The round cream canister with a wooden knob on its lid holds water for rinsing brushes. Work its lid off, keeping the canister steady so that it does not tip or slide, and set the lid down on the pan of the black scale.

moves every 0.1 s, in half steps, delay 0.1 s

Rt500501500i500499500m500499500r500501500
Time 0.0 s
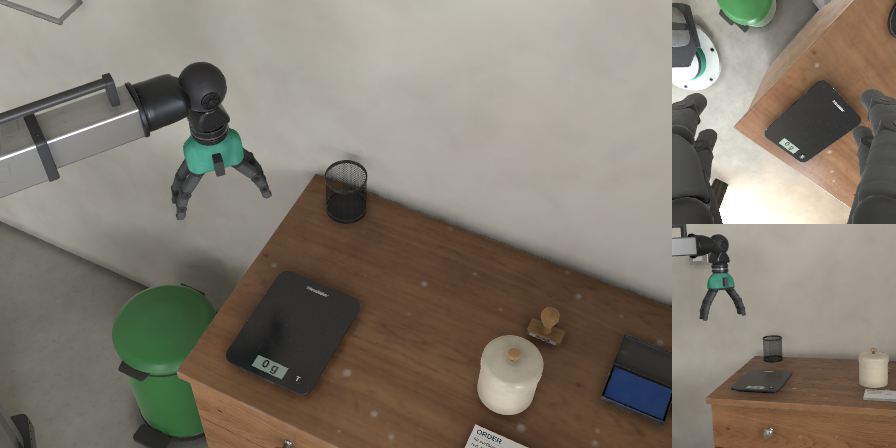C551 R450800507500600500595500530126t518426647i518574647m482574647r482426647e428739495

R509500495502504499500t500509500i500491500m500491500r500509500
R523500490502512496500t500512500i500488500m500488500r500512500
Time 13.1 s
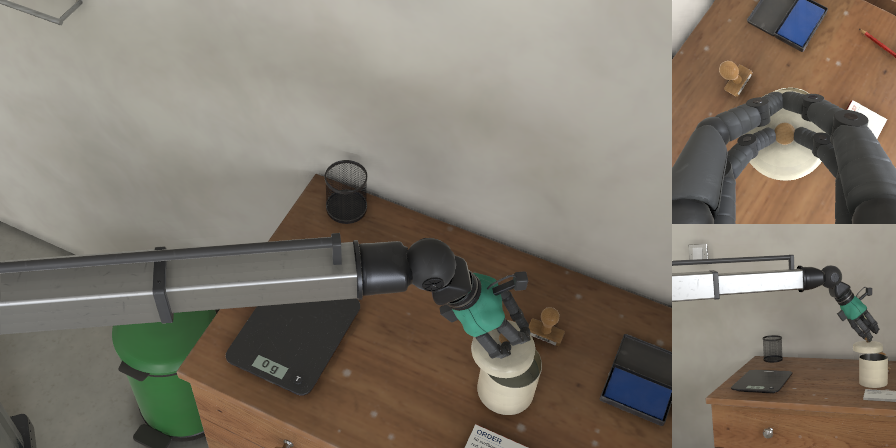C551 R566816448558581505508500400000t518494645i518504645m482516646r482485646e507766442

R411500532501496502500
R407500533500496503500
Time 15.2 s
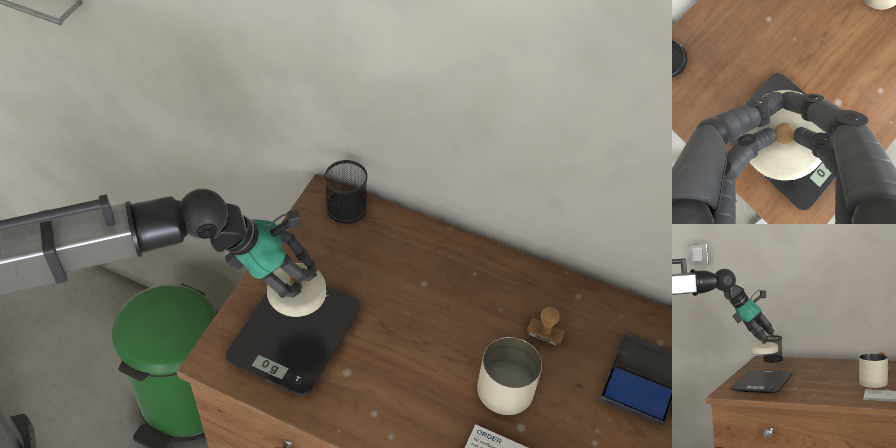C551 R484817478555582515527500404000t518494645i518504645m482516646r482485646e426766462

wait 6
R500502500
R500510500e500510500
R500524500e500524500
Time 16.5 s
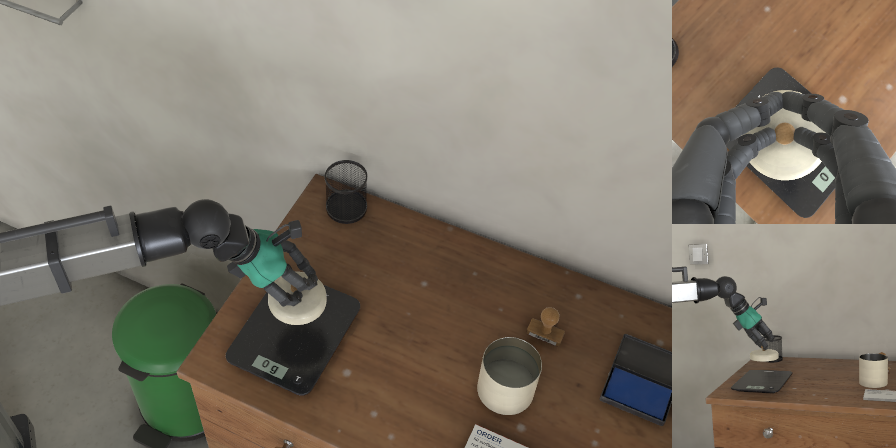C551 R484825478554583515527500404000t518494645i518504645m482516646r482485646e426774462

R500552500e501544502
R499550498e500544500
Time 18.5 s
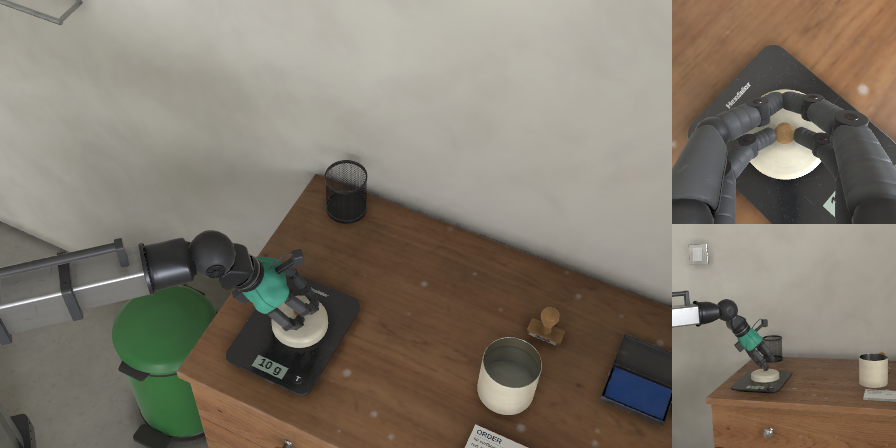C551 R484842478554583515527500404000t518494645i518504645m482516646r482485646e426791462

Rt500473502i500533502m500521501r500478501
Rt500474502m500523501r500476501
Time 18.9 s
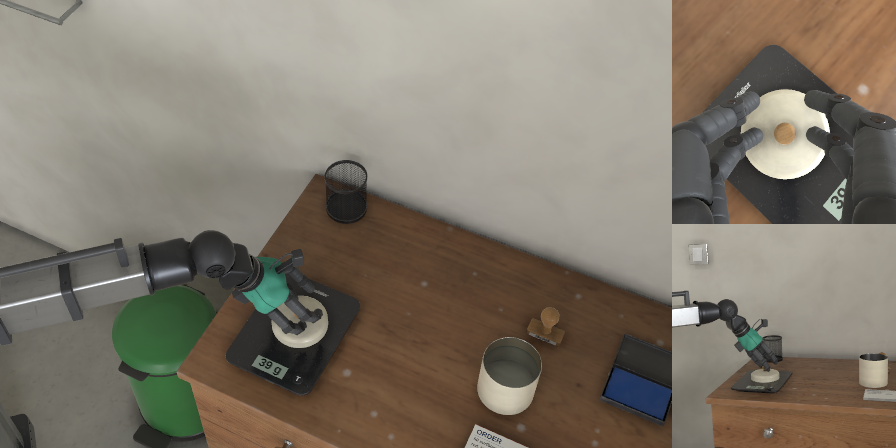C551 R484842478554583515527500404046t518469647i518530647m482532647r482468647e426791462

Rm500501500r500499500
hold
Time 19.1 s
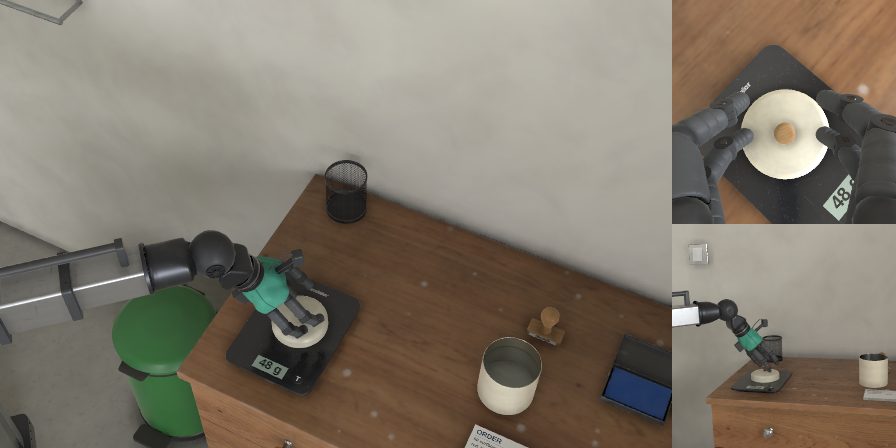C551 R484842478554583515527500404058t518463647i518536647m482538646r482462646e426791462

hold
R500498500
R500490500e500490500
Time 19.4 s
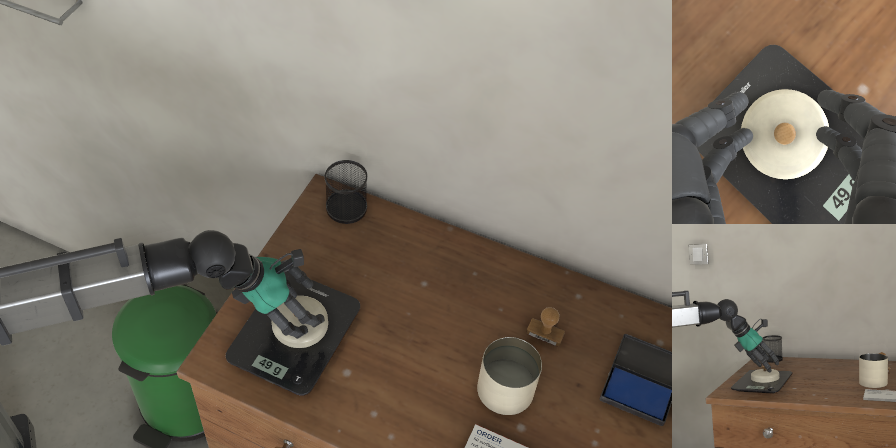C551 R484842478554583515527500404059t518462646i518537647m482538646r482462647e426791462

R500474500e500474500
R500458500e497462500
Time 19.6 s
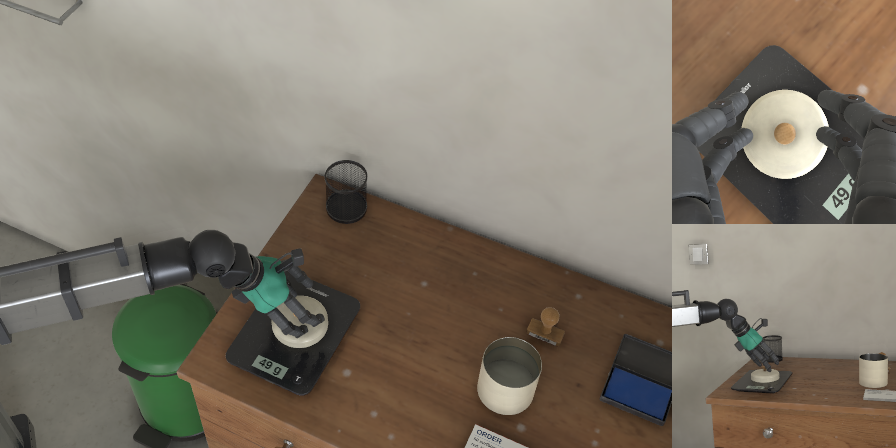C551 R484841478554583515527500404059t518462646i518537647m482538646r482462647e426790462

R500448500e494456500
R500444500e492456499
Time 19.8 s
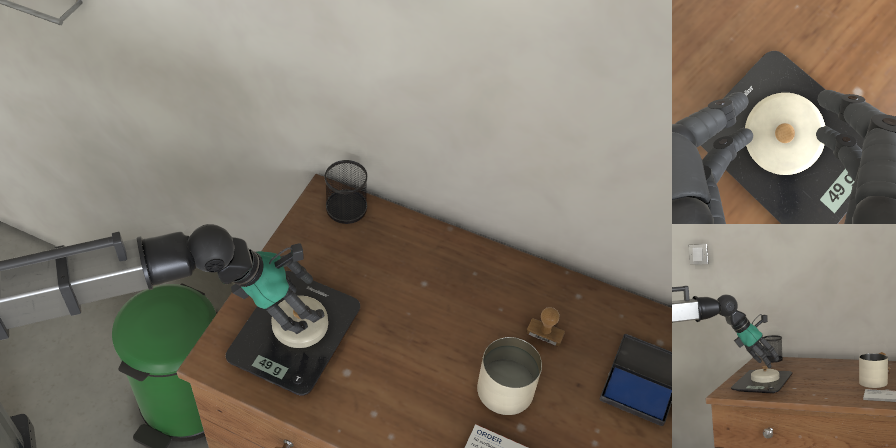C551 R484837478554582515527500404059t518462646i518537647m482538646r482462647e426786462

R498446501e494456500
R498446501e496456498
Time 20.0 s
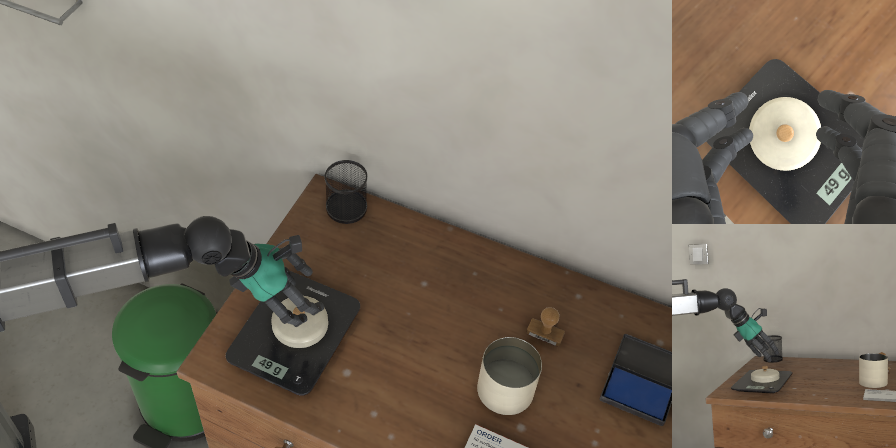C551 R484831478555582515527500404059t518462646i518537647m482538646r482462647e426781462

R500448500e499456498
R502448499e500456500
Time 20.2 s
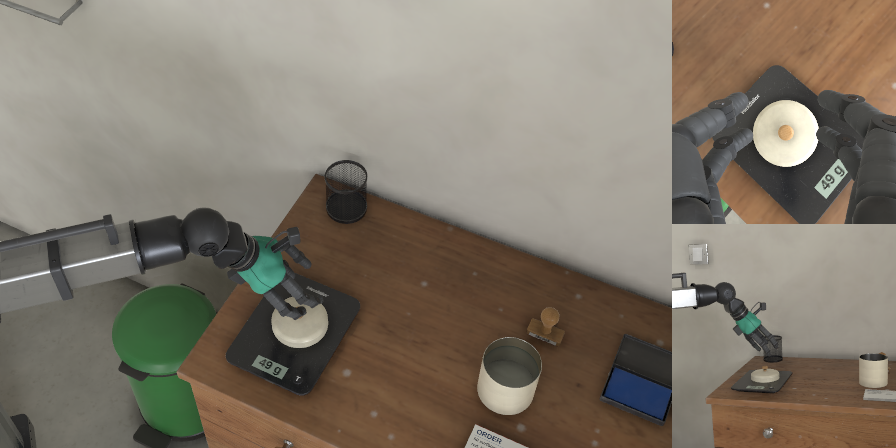C551 R483826478556582516527500404059t518462646i518537647m482538646r482462647e425776462

R500456500e503456500
R500468500e507462502
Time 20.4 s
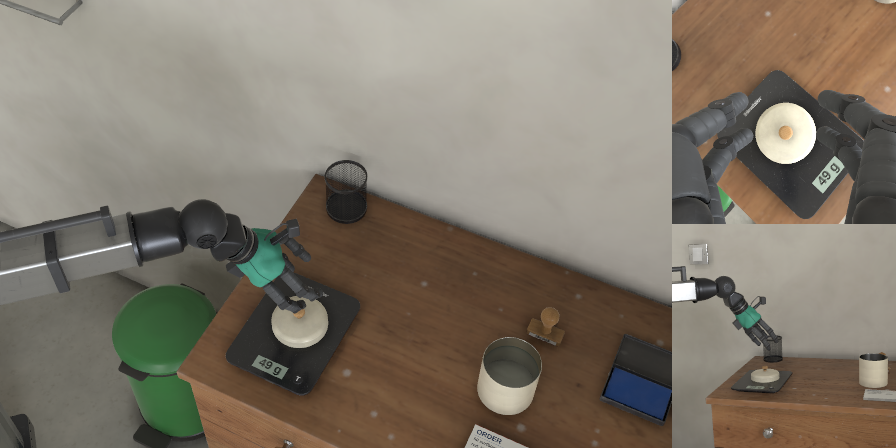C551 R484822478556582516527500404059t518462646i518537647m482538646r482462647e425771462

hold
hold
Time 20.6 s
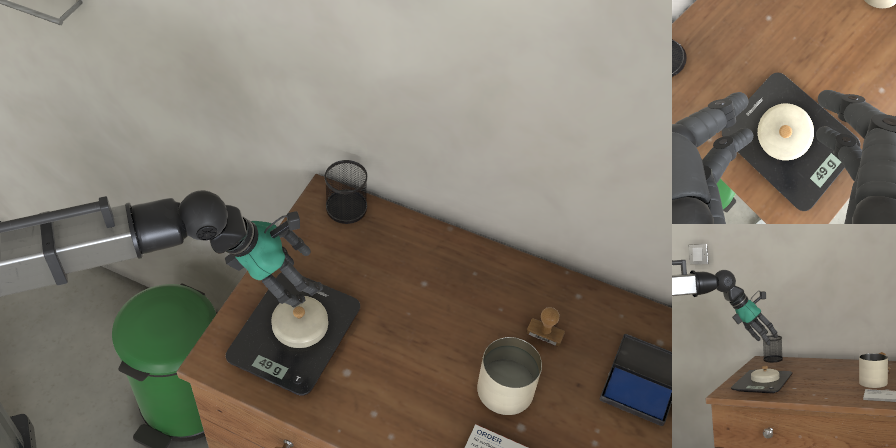C551 R483817478554582515527500404059t518462646i518537647m482538646r482462647e426766462

R500502500
hold
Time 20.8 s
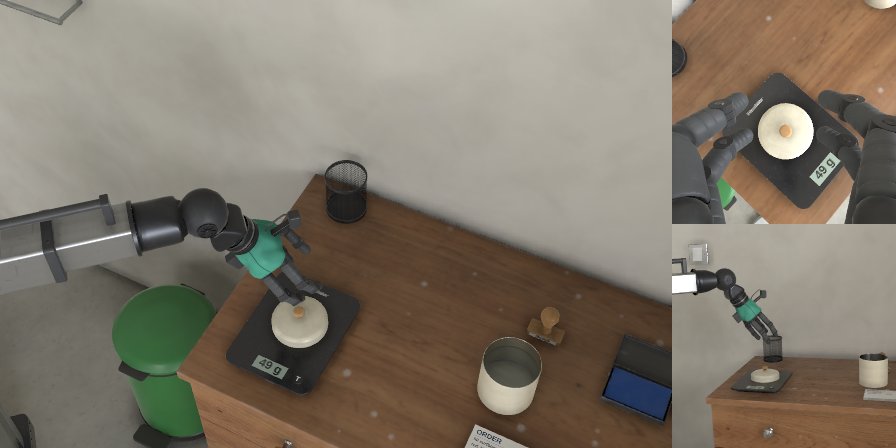C551 R484817478554583515527500404059t518462646i518537647m482538646r482462647e426766462

hold
hold
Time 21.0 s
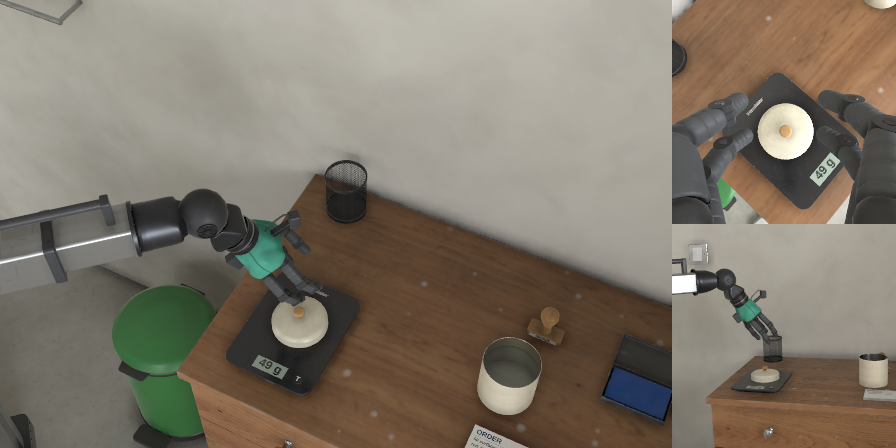C551 R484817478554583515527500404059t518462646i518537647m482538646r482462647e426766462

hold
hold
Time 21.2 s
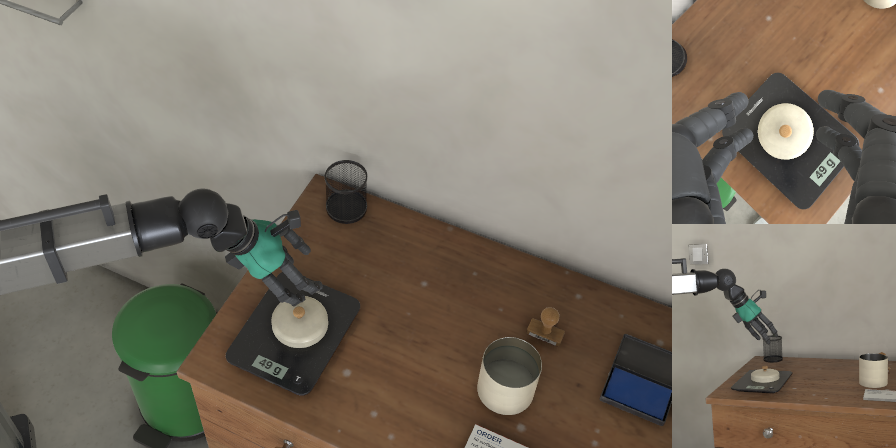C551 R484817478554583515527500404059t518462646i518537647m482538646r482462647e426766462

hold
hold
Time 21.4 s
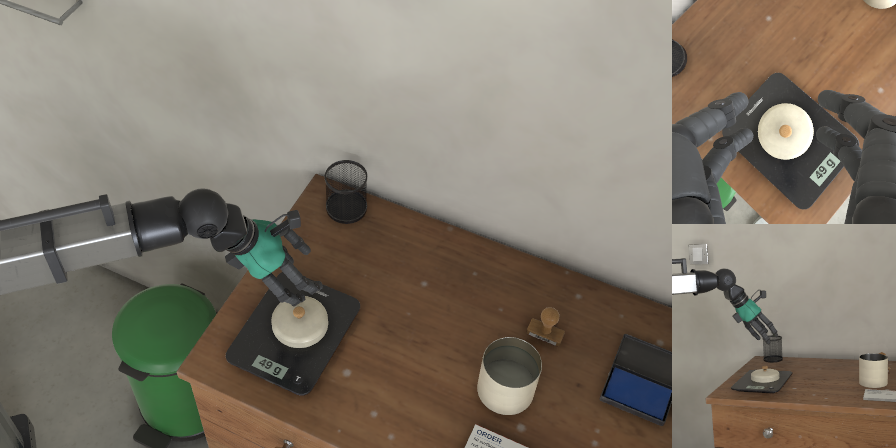C551 R484817478554583515527500404059t518462646i518537647m482538646r482462647e426766462

hold
hold
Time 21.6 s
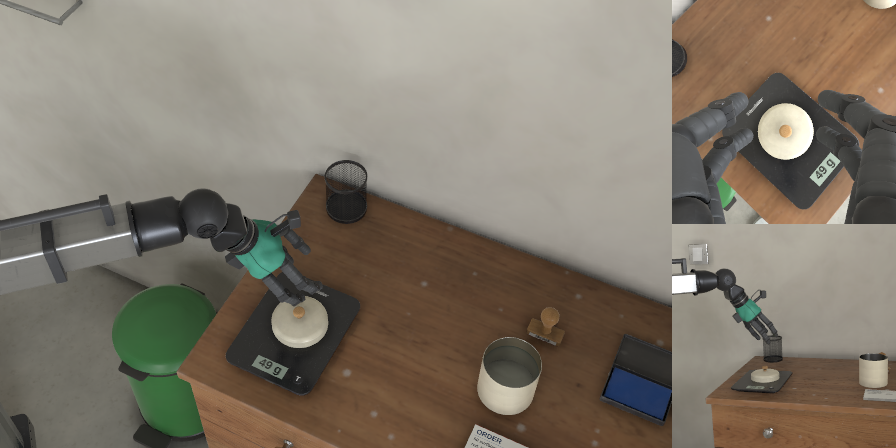C551 R484817478554583515527500404059t518462646i518537647m482538646r482462647e426766462

done
